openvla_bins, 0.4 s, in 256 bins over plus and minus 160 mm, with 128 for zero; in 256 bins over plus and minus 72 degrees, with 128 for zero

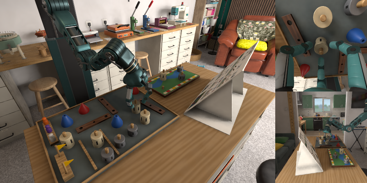R -8 42 661, 1 83 55, -100 3 -3, 50, tips 0 -33 152, 29 17 152, -29 17 152. Base. Camera 470, -2 -83 -56

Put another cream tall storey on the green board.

128 138 135 128 128 128 64 128 135 128 122 125 128 133 126 128 128 128 128
